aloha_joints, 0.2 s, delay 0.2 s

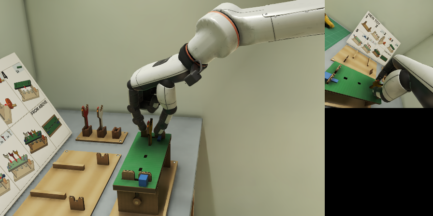R joints 7 -19 122 -18 38 -8, 551 -70 155, 11 -13 -99, 99 -11 12, 6, tips 21 46 177, 22 87 179, 9 61 100, -14 58 92, -30 56 82. Torso joints 316. Base. Camera 301 630 534, 27 -87 -41, -96 -29 -1
[0.131, -0.326, 2.127, -0.316, 0.666, -0.137, 0.05, 0.021, 0.046, 0.177, 0.022, 0.087, 0.179, 0.009, 0.061, 0.100, -0.014, 0.058, 0.092, -0.030, 0.056, 0.082, 0.316, 0.000, 0.000, 0.000]

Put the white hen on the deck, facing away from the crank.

[0.130, -0.327, 2.100, -0.320, 0.698, -0.152, 0.04, 0.021, 0.047, 0.177, 0.022, 0.086, 0.178, 0.009, 0.062, 0.105, -0.014, 0.057, 0.094, -0.030, 0.055, 0.084, 0.317, 0.000, 0.000, 0.000]
